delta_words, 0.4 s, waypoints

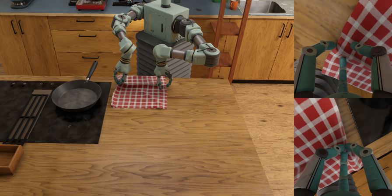R -162 937 1353, -25 97 0, -51 -13 85, 4, tips 0 -5 147, 9 7 148, -10 9 145. L 103 962 1359, 9 100 0, -52 5 -86, 40, tips 0 28 147, 24 -14 147, -24 -14 147. Camera 980, 0 62 79, 100 -1 0

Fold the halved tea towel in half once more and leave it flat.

R right 0 open 4t500518490i479485484m517487489 L down 4 away 2 open 1t500500500i500500500m499500500
